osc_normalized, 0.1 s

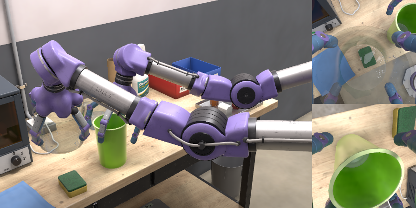R 808 -17 1031, 21 23 -95, 98 2 22, 152, tips 0 -88 179, 86 0 179, 0 84 179, -82 0 179. L 864 191 1170, 30 -41 -86, -26 -90 34, 147, tips 0 81 178, 74 -4 178, 2 -86 179, -83 -1 179. Camera 260 1030 1709, 30 -84 -44, -94 -33 -1

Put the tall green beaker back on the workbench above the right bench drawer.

[0.000, 0.000, 0.000, 0.000, 0.000, 0.000, -0.48, 0.000, 0.000, 0.000, -0.007, 0.000, 0.000, 0.000, -0.007, 0.000, 0.009, 0.000, 0.000, 0.000, 0.000, 0.000, 0.000, 0.000, 0.000, -0.35, 0.000, 0.000, 0.000, 0.000, 0.000, 0.000, 0.000, 0.000, 0.000, 0.000, 0.000, 0.000]
